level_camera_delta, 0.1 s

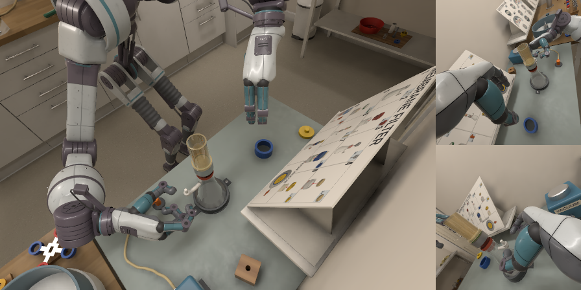R -139 558 250, 69 26 67, 70 -1 -72, 28, tips 24 24 133, 25 91 135, 8 54 92. L 55 422 433, 2 100 -1, 12 1 99, 79, tips 21 -8 153, 30 -108 154, 6 -108 155. Camera 1525, -7 80 59, 100 9 0

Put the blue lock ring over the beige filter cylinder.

R504502503500500500501t500500500i500500500m500500500 L510542510500500500501t500500500i500501500m500501500
